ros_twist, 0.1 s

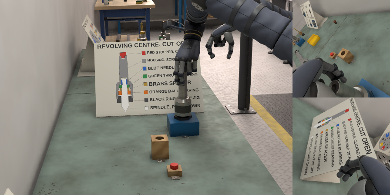R 481 -219 218, -1 0 -100, 99 11 0, 47, tips 15 16 124, 24 78 126, 6 78 125, -10 40 66, -21 39 59. L 512 60 188, 0 0 -100, 12 -99 0, 31, tips 15 -24 124, 24 -70 125, 6 -70 125, -10 -41 66, -22 -39 60. Base. Camera -118 1423 609, 47 -83 -31, -87 -49 -3

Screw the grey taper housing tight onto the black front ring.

right_twist: {linear: {x: 0.000, y: 0.000, z: 0.000}, angular: {x: 0.00, y: 0.00, z: 0.00}}
right_gripper: {position: 0.047}
right_thumb: {thumb_x: 0.000, thumb_y: 0.000, thumb_z: 0.000}
right_index: {index_x: 0.000, index_y: 0.000, index_z: 0.000}
right_middle: {middle_x: 0.000, middle_y: 0.000, middle_z: 0.000}
right_ring: {ring_x: 0.000, ring_y: 0.000, ring_z: 0.000}
right_little: {little_x: 0.000, little_y: 0.000, little_z: 0.000}
left_twist: {linear: {x: 0.000, y: 0.000, z: 0.000}, angular: {x: 0.00, y: 0.00, z: -0.08}}
left_gripper: {position: 0.021}
left_thumb: {thumb_x: 0.000, thumb_y: 0.000, thumb_z: 0.000}
left_index: {index_x: 0.000, index_y: 0.000, index_z: 0.000}
left_middle: {middle_x: 0.000, middle_y: 0.000, middle_z: 0.000}
left_ring: {ring_x: 0.000, ring_y: 0.000, ring_z: 0.000}
left_little: {little_x: 0.000, little_y: 0.000, little_z: 0.000}
cmd_vel: {linear: {x: 0.000, y: 0.000}, angular: {z: 0.00}}
